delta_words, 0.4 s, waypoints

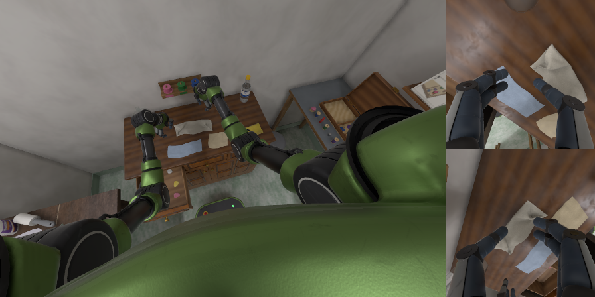R -119 723 621, -1 100 8, 77 6 -63, 42, tips 0 -30 146, 12 29 147, -12 29 146. L -336 770 470, -10 99 10, 56 -3 83, 42, tips 0 30 146, 12 -29 146, -12 -29 147. Base. Camera 1052, 0 91 41, 100 0 0

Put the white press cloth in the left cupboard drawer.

R right 0 tipaway 0 close 1t500500500i500500500m500501500 L right 36 up 46 away 115 ccw 13 tipright 6 open 1t500500500i500500500m500500500
